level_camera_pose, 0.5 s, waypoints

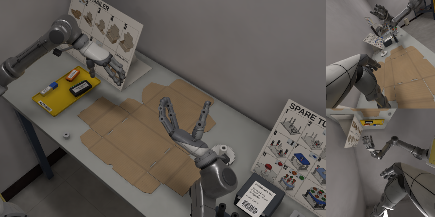R 64 812 703, 4 -73 68, -93 22 28, 104, tips 9 -10 133, 25 112 135, 6 113 135, -11 113 131. L -217 1013 1000, 16 99 -6, -91 17 38, 104, tips 9 10 133, 25 -112 135, 6 -113 135, -11 -113 131. Base. Camera 1202, 0 76 65, 100 0 0
R516703426504427568407522528104t500500500i500500500m500500500r500500500 L446753500516599494409517538104t500500500i500500500m500500500r500500500 B500500500

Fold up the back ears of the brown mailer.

R538720445546512588428447545104
